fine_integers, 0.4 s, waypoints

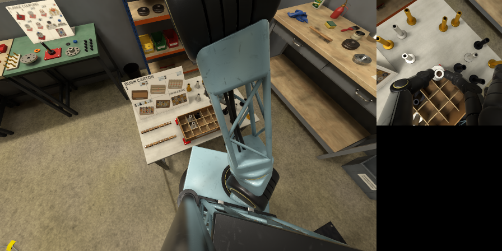R 580 158 181, 46 -13 -88, -18 -98 5, 18, tips 0 -23 175, 30 124 158, 0 19 178, -30 121 159. Base. Head 13 65. Camera -1 217 887, 42 9 -90, 22 -98 0
58001,15824,18138,29491,-2508,7334,1839,0,-2256,17525,3034,12406,15754,0,1913,17754,-3034,12119,15942,0,0,0,2213,11304

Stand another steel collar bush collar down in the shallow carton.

54923,14927,13738,29486,-2455,7248,343,0,-1205,17136,3034,12436,15727,0,352,17147,-3034,12126,15933,16,2,1,2126,11288
